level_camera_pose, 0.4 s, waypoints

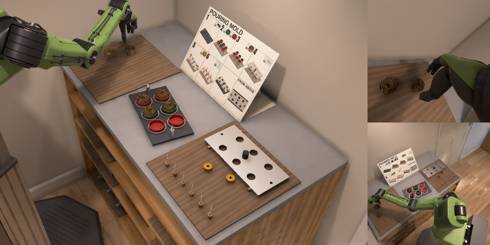R -238 1007 1604, 0 100 1, 22 -1 98, 64, tips 15 7 125, 23 86 125, 6 86 125, -10 40 66. Base. Camera 1120, 1 69 72, 100 -1 0
R441752651500600501522499598064t500500500i500500500m500500500r500500500 B500500500

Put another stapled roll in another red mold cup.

R441752651500600500522500598064 B500500505
